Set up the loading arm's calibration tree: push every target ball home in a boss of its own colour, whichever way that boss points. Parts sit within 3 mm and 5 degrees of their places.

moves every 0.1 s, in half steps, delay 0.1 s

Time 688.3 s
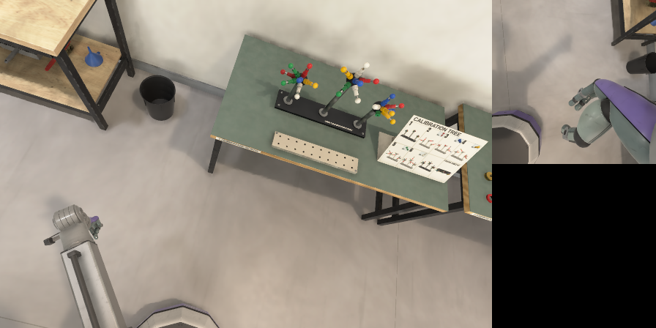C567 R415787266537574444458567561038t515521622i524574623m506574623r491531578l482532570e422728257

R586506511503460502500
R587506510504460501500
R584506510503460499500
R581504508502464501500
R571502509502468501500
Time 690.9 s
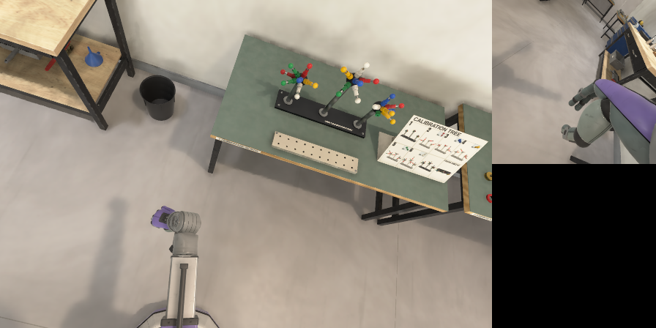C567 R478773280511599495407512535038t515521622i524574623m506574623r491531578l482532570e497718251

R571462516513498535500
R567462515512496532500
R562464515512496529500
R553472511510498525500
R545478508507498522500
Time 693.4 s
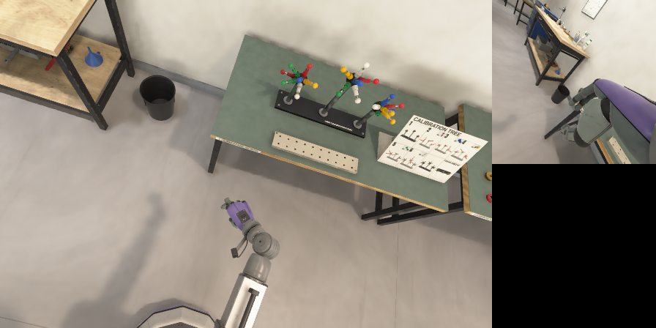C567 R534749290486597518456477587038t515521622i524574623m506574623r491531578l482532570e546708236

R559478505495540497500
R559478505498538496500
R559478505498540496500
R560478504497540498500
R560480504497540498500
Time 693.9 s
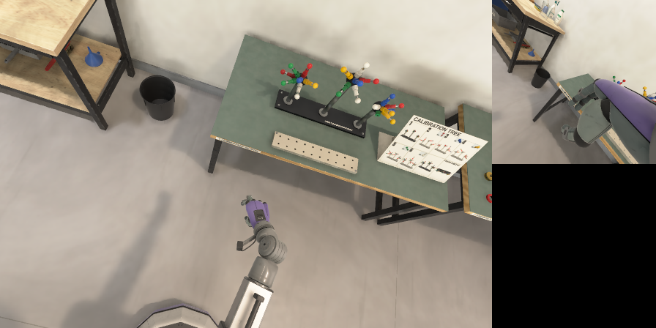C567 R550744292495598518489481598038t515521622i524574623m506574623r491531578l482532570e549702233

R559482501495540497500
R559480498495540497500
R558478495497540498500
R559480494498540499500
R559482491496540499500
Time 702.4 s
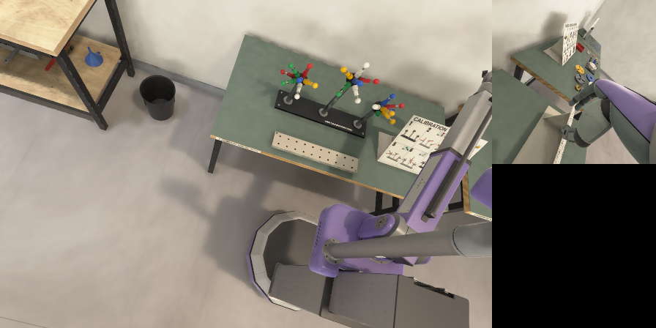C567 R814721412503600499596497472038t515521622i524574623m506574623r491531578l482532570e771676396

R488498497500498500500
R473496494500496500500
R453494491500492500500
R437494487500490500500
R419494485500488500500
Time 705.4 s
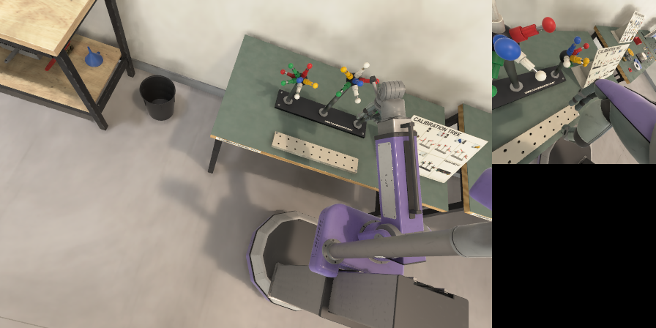C567 R670728393471596493593529523038t515521622i524574623m506574623r491531578l482532570e665679363

R393508480498490511500
R394506478497488508500
R397504475498486506500
R398502473499486504500
R396500472499484504500
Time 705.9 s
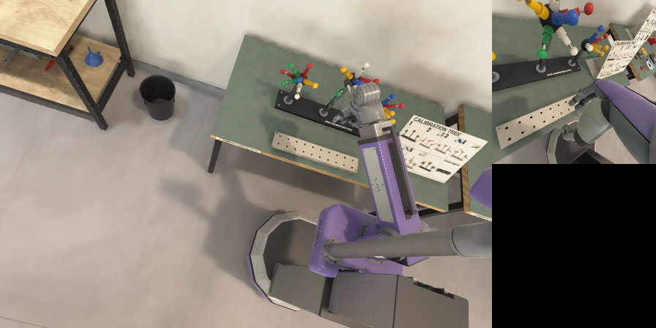C567 R643730387467594489588535532038t515521622i524574623m506574623r491531578l482532570e646680358

R396500472499484502500
R394500468500484500500
R395498467500484500500
R395496467500482500500
R396496469500482500500
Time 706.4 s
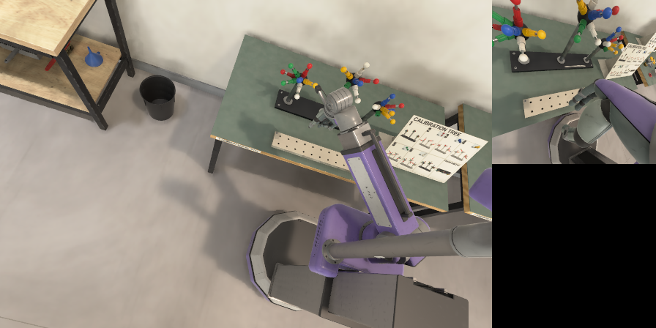C567 R615730379470594485583534544038t515521622i524574623m506574623r491531578l482532570e625680352

R394498468499482502500
R396500469501482503500
R396500469499482502500
R395502467499482502500
R397506468495480504500
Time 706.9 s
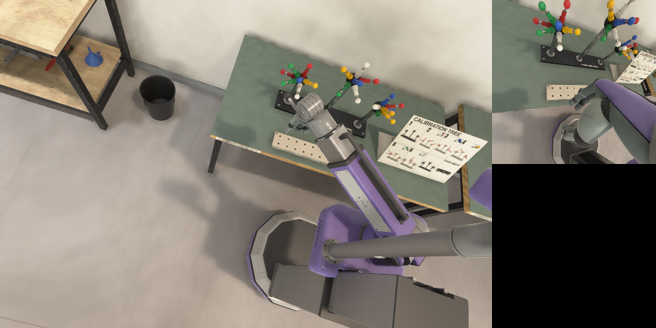C567 R588730371473594480575533557038t515521622i524574623m506574623r491531578l482532570e602680345

R399510467494478506500
R399512467493478507500
R401516468490476508500
R399518467489474509500
R402520467487474508500
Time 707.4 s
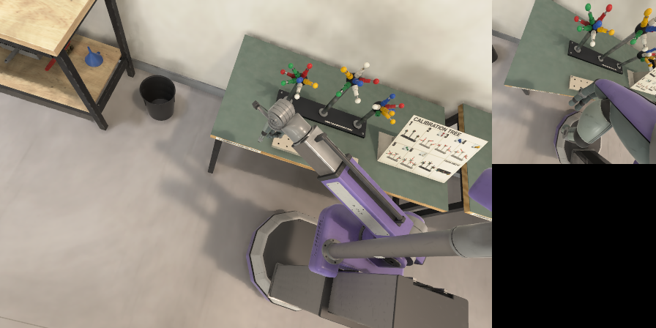C567 R561734362475592469561540568038t515521622i524574623m506574623r491531578l482532570e582681341

R402524467486474510500
R402526467484472513500
R405530466481472514500
R412530470481472514500
R424526474482476512500
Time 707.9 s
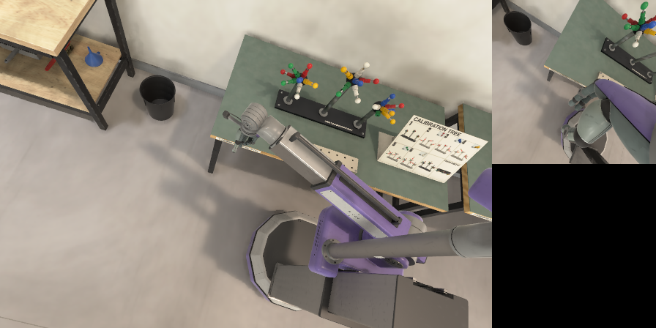C567 R536741352477584451539554574038t515521622i524574623m506574623r491531578l482532570e563686340

R438520478486480510500
R455514485490486508500
R471510490494490506500
R486504496
R496500499499498502500
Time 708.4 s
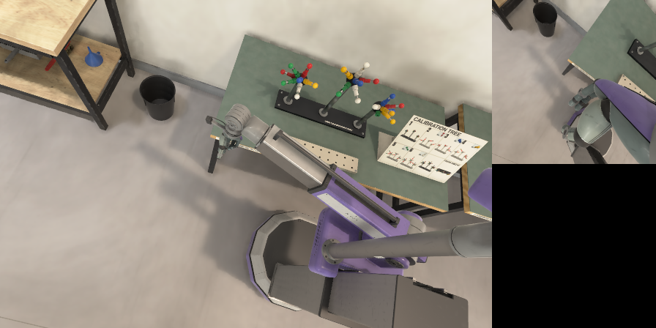C567 R523745347480577440525563573038t515521622i524574623m506574623r491531578l482532570e552691342

R502498501
hold
hold
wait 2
R505498503
hold
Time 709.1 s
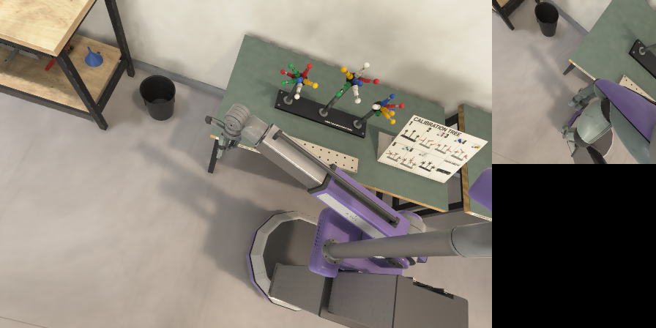C567 R523745347480577440524564573038t515521622i524574623m506574623r491531578l482532570e552691343

hold
R503498499
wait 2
B500501500
B500504500
B500509500
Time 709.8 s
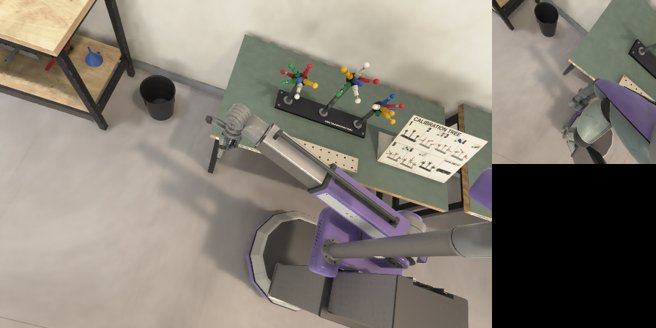C567 R523745347480577440524564573038t515521622i524574623m506574623r491531578l482532570e552691343

B499515500
B498520500
B498525500
B498529500
B498534499
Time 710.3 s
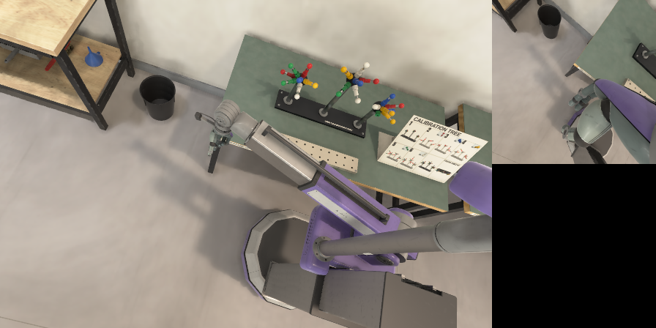C567 R513745350480577440524564573038t515521622i524574623m506574623r491531578l482532570e543691345

B497539499
B497543500
B496547500
B496550500
B496553499
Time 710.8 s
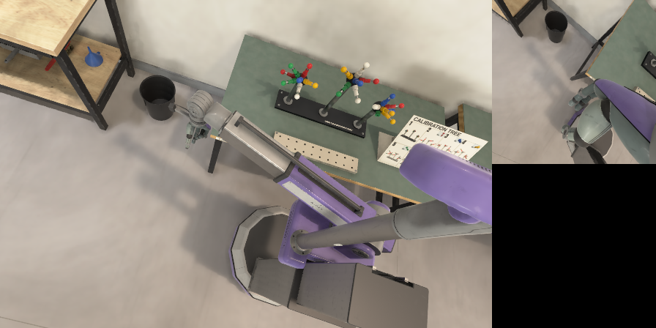C567 R491745356479577440524564573038t515521622i524574623m506574623r491531578l482532570e522691351

B496556499
B496560500
B496561500
B496563499
B495564499
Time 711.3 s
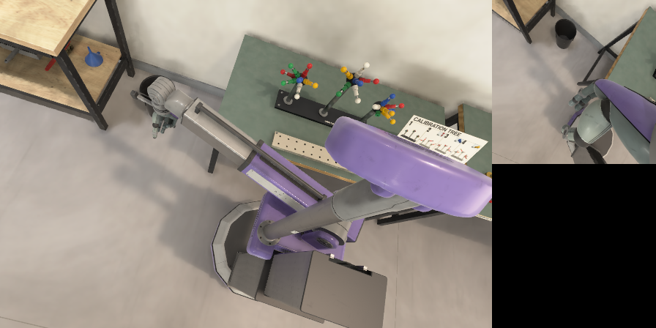C567 R460745364479577440525564573038t515521622i524574623m506574623r491531578l482532570e492691358

B495565499
B495565500
B496565500
B496565499
B495564499
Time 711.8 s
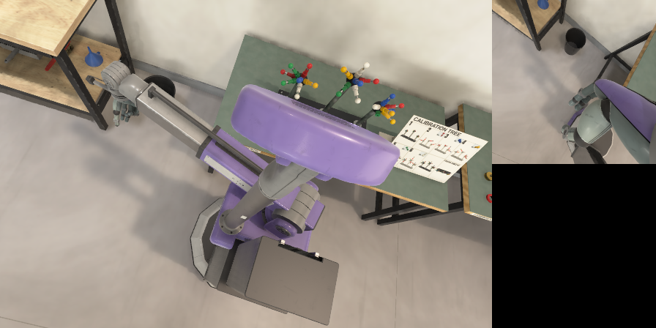C567 R426745373479577440525564573038t515521622i524574623m506574623r491531578l482532570e458691367

B495562500
B496561500
B496558499
B496555499
B496552500
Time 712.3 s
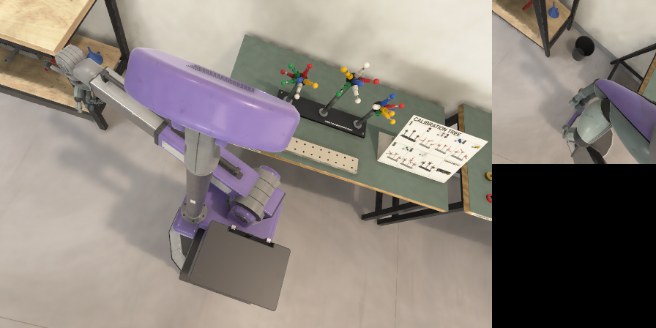C567 R394745382479577440525564573038t515521622i524574623m506574623r491531578l482532570e426691376

B496550500
B497546499
B497542499
B497537500
B497533500
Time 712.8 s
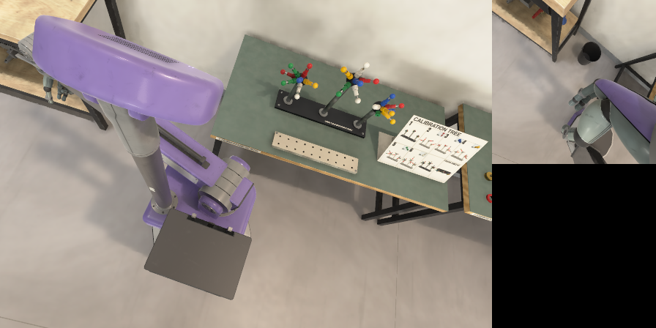C567 R370745388479577440525564573038t515521622i524574623m506574623r491531578l482532570e401691383

B498528500
B499524500
B499519500
B499513500
B499508500
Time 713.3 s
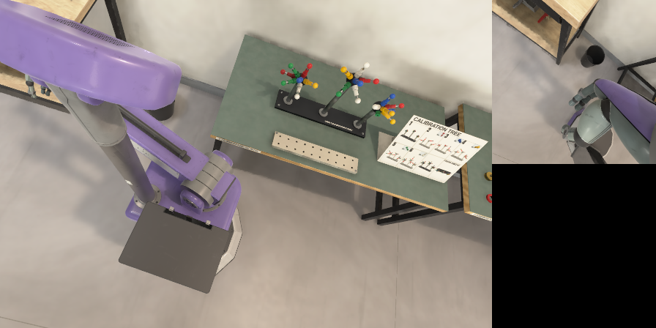C567 R357745392479577440525564573038t515521622i524574623m506574623r491531578l482532570e386691387

hold
hold
hold
hold
R502498501
R509498508502498501500
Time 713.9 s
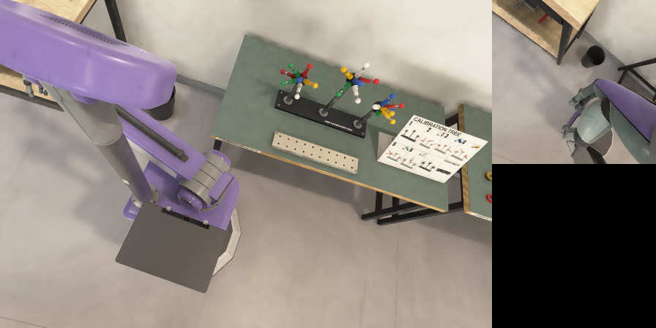C567 R356745392479577440525564573038t515521622i524574623m506574623r491531578l482532570e384691387

R520498518503494499500
R531500530506490499500
R541500539507488500500
R552500551507484500500
R562500562510482499500
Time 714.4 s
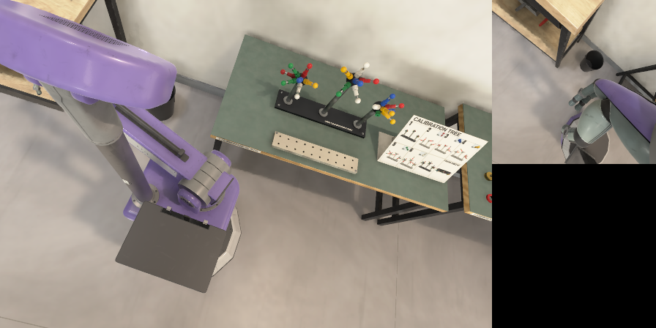C567 R361745397483579441520561576038t515521622i524574623m506574623r491531578l482532570e389691390

R566502570513478499500
R570502572513478499500
R569504574513478499500
R569506574513478499500
R567506576512478500500
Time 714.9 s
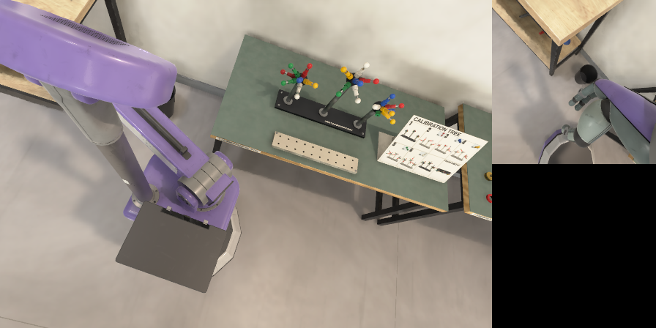C567 R378746416494585447506553584038t515521622i524574623m506574623r491531578l482532570e403692402

R566508577512478500500
R565508576513478502500
R564508578513478502500
R562508577513480502500
R563510580513480502500
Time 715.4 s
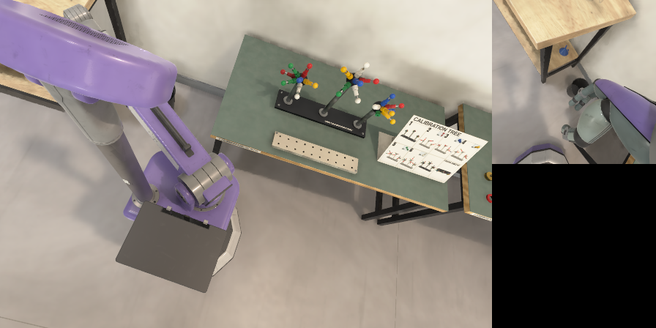C567 R395749436503590456488544589038t515521622i524574623m506574623r491531578l482532570e417694415

R563510580513478502500
R561512581513478502500
R560514580512480503500
R557516581512480503500
R556514582512480503500
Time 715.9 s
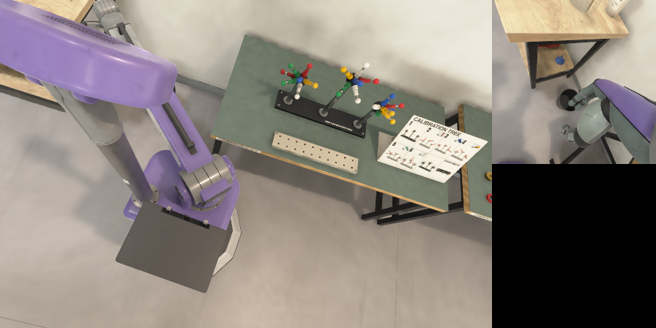C567 R411753458509594466470534589038t515521622i524574623m506574623r491531578l482532570e432698430

R555516584512480503500
R555516584511480505500
R554518586511480505500
R552518585511480505500
R550520584511480505500
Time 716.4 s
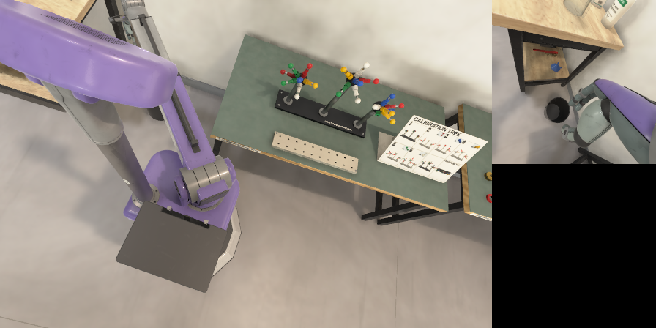C567 R425757481510597477452525584038t515521622i524574623m506574623r491531578l482532570e447703447

R548518580511480505500
R548516577511482505500
R541512565509486504500
R532510553508488503500
R523508537506490502500
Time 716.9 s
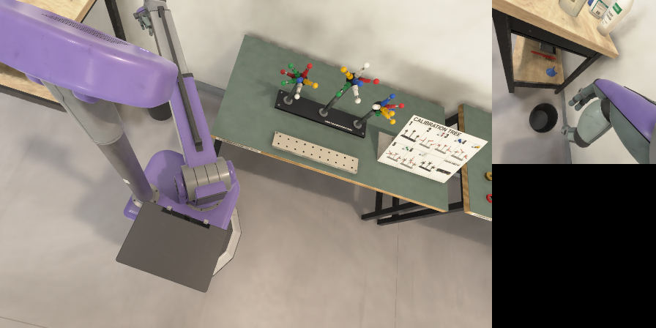C567 R437762502510599487438516577038t515521622i524574623m506574623r491531578l482532570e460708465

R516504523504494501500
R509500511
hold
hold
hold
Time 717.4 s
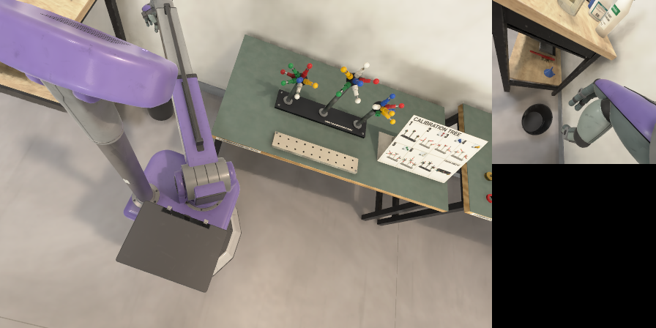C567 R440764508510599490434513574038t515521622i524574623m506574623r491531578l482532570e464710470

hold
hold
R499496494
hold
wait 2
R498504489502502501500
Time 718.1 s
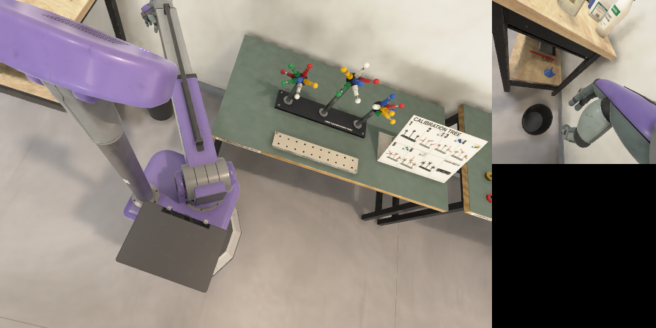C567 R440764508510599491434513574038t515521622i524574623m506574623r491531578l482532570e463710470

R491512477
R484522466503506502500
R478530457505510503500
R471540442505512503500
R464548431505514503500
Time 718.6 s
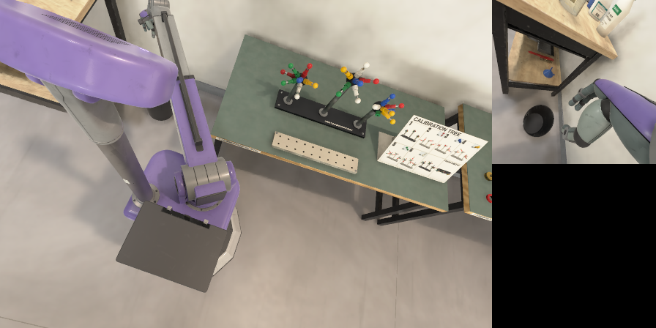C567 R437769502508599492437511577038t515521622i524574623m506574623r491531578l482532570e461715462

R463554425508516503500
R462558423509516504500
R459556420508516506500
R458554422507516504500
R459556420508516503500
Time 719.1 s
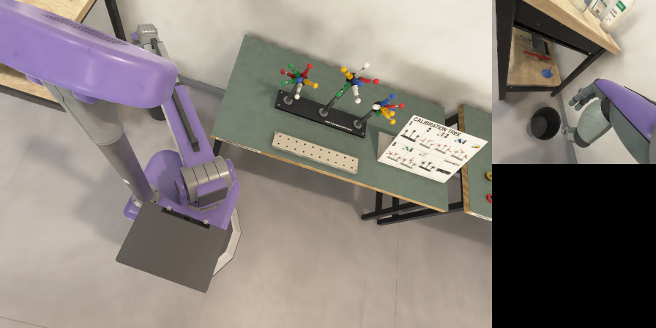C567 R427783483504600498449503586038t515521622i524574623m506574623r491531578l482532570e452728439

R461558421508516503500
R459558420507516504500
R457558424508514506500
R455558423508512506500
R455560423508512506500
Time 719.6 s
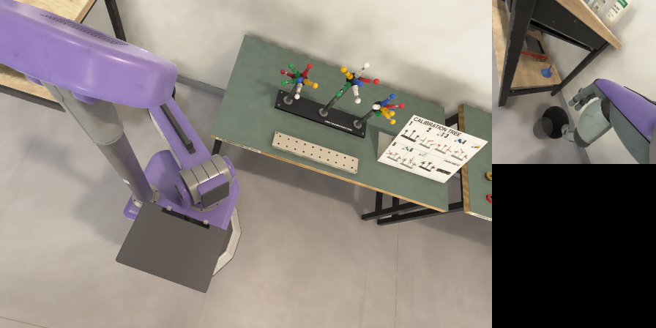C567 R415799464500600505461496592038t515521622i524574623m506574623r491531578l482532570e442743416

R453560426511510505500
R450560426511508505500
R450560426511506505500
R451560429512504508500
R451558429512502508500
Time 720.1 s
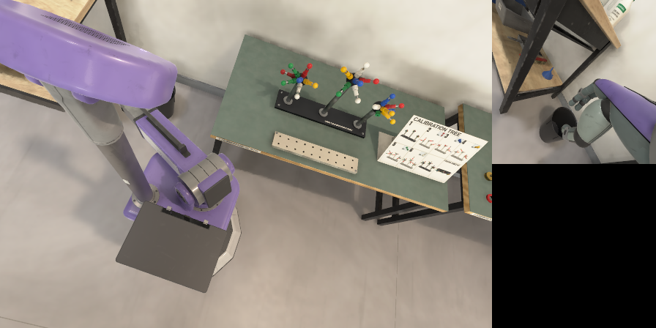C567 R403815445497599515469485594038t515521622i524574623m506574623r491531578l482532570e432759395

R448558430513502506500
R447558431514500507500
R445558430516498508500
R444558432516496508500
R442558435516494508500
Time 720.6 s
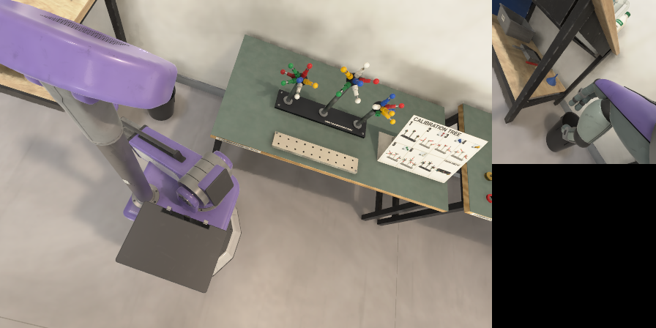C567 R389830427491596527471471591038t515521622i524574623m506574623r491531578l482532570e422777376

R442560435517492507500
R441560437519490508500
R443558438519490508500
R445554442517490507500
R451546451514490507500
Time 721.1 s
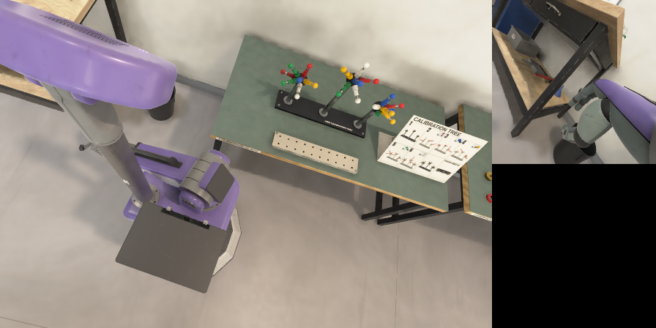C567 R373846411483589542468455583038t515521622i524574623m506574623r491531578l482532570e411797359

R460538462513490506500
R473526472509492504500
R483518482506494502500
R491506492
R497500498
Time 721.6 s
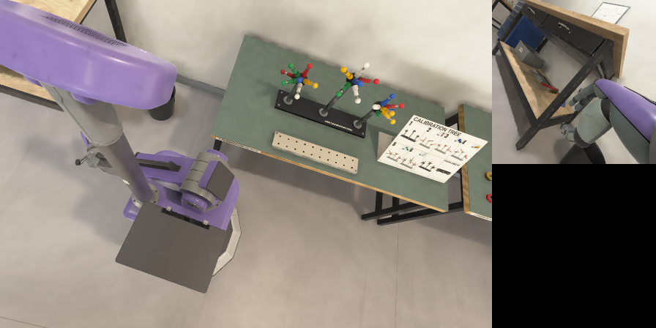C567 R363855402477584550464445575038t515521622i524574623m506574623r491531578l482532570e406811351

hold
hold
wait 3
R502500504
hold
hold
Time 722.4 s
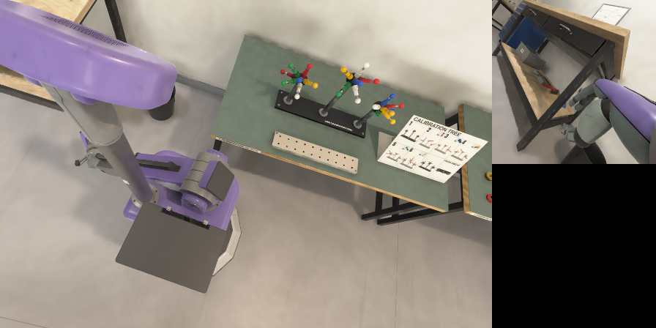C567 R363855402477583550463445575038t515521622i524574623m506574623r491531578l482532570e405811351

hold
R503500499
R503504499
R502510501e500514500
R500518500e499522502
R500526500e500530500
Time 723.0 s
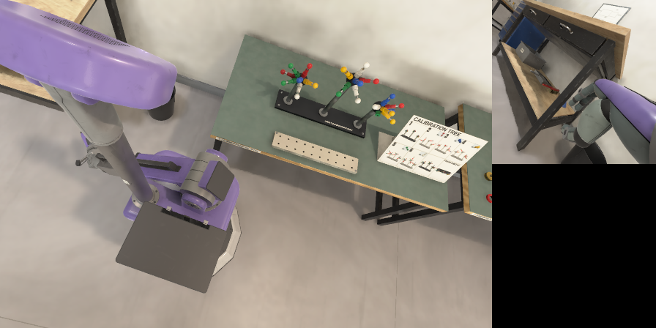C567 R363856402477583550463445575038t515521622i524574623m506574623r491531578l482532570e405812351

R500530500e498534499
R502536501e500540500
R503544499e500546500
R503548499e500552500
R500554500e497556501
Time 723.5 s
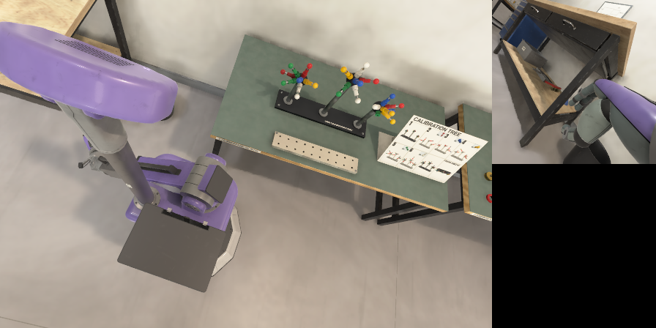C567 R363866402477583550463445575038t515521622i524574623m506574623r491531578l482532570e405822351

R500552500e497554501
R502548501e499550502
R503542499e500544500
R502540501e500544500
R500542500e497544501
